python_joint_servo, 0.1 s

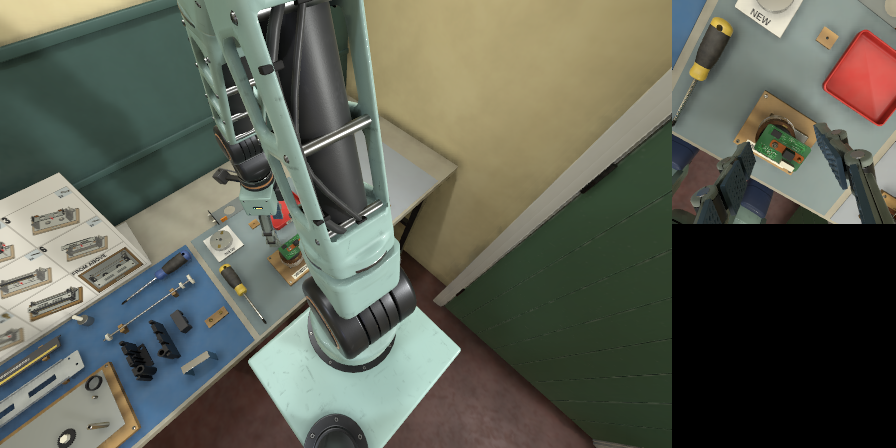R joints 7 15 1 140 -2 25 -54, 332 -35 152, 0 -1 -100, 75 -66 0, 68. Torso joints 405. Base. Camera -29 89 744, 39 -35 -85, -67 -74 0
arm.servo_j([0.130, 0.265, 0.021, 2.446, -0.029, 0.431, -0.937])
arm.gripper.move(0.068)
torso.move(0.405)
base.move(0.000, 0.000, 0.000)

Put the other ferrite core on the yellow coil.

arm.servo_j([0.039, 0.274, 0.083, 2.433, -0.045, 0.434, -0.913])
arm.gripper.move(0.071)
